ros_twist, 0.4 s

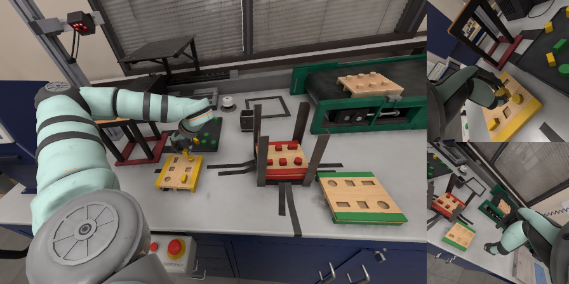R 492 -56 422, 0 0 -100, 86 50 0, 26, tips 13 13 104, 13 66 105, 5 36 62. L 359 491 91, 1 1 -100, 48 -87 0, 15, tips 13 -25 104, 20 -52 105, 6 -53 104. Base. Head 46 33. Camera 169 65 498, 46 60 -65, 70 -70 -15

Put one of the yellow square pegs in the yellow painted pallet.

right_twist: {linear: {x: 0.000, y: 0.000, z: 0.000}, angular: {x: 0.00, y: 0.00, z: 0.00}}
right_gripper: {position: 0.026}
right_thumb: {thumb_x: 0.000, thumb_y: 0.000, thumb_z: 0.000}
right_index: {index_x: 0.000, index_y: 0.000, index_z: 0.000}
right_middle: {middle_x: 0.000, middle_y: 0.000, middle_z: 0.000}
left_twist: {linear: {x: -0.056, y: -0.064, z: -0.052}, angular: {x: -0.01, y: 0.00, z: 0.23}}
left_gripper: {position: 0.000}
left_thumb: {thumb_x: 0.000, thumb_y: 0.000, thumb_z: 0.000}
left_index: {index_x: 0.000, index_y: 0.000, index_z: 0.000}
left_middle: {middle_x: 0.000, middle_y: 0.000, middle_z: 0.000}
cmd_vel: {linear: {x: 0.000, y: 0.000}, angular: {z: 0.000}}
head: {pan: 0.00, tilt: 0.00}
